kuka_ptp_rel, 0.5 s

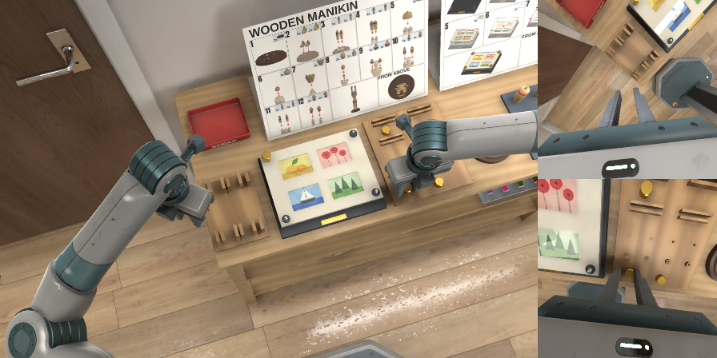R joints 93 42 -115 110 83 -68 69, 552 -230 27, 0 0 -100, 0 -100 0, 30. L joints 71 43 -58 109 83 -112 21, 576 253 193, 0 0 -100, -64 -77 0, 29. Torso joints 664. Base. Camera 218 137 1233, 35 -5 -94, -28 -96 -5

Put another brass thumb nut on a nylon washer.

R: PTP_REL {A1 -0.08, A2 0.27, A3 0.13, A4 0.13, A5 -0.11, A6 0.32, A7 -0.09}
R: GRIP(0.0)
